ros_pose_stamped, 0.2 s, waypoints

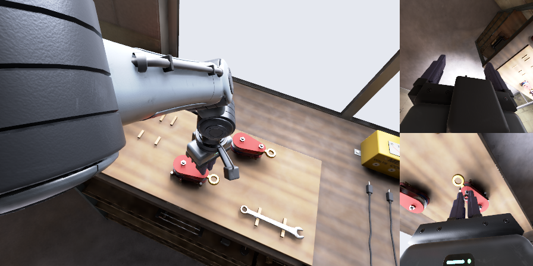R 178 -705 101, 0 0 -100, -56 83 0, 12. L 527 -7 349, 0 0 -100, 0 -100 0, 94. Camera -86 -631 632, 57 -10 -82, -5 -99 9
right_pose: {position: {x: 0.1778, y: -0.7045, z: 0.1006}, orientation: {x: 0.293, y: -0.956, z: 0.001, w: 0.002}}
right_gripper: {position: 0.0121}
left_pose: {position: {x: 0.5270, y: -0.0070, z: 0.3494}, orientation: {x: 1.000, y: 0.000, z: 0.000, w: 0.000}}
left_gripper: {position: 0.0940}

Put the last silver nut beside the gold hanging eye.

right_pose: {position: {x: 0.1788, y: -0.7043, z: 0.0936}, orientation: {x: 0.286, y: -0.958, z: -0.001, w: 0.002}}
right_gripper: {position: 0.0074}
left_pose: {position: {x: 0.5270, y: -0.0077, z: 0.3494}, orientation: {x: 1.000, y: 0.003, z: 0.000, w: 0.000}}
